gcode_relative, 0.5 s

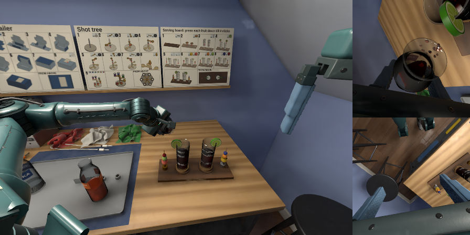R 338 -101 406, 0 0 -100, 0 100 0, 110. L 540 298 190, 71 0 -70, -67 32 -67, 57. Base. Head 26 29. Camera 112 40 510, 79 38 -48, 43 -90 0

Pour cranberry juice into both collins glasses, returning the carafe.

T2 G91 G1 X-51.3 Y69.7 Z-16.3 A-14.9 B13.4 C2.2 S45.8
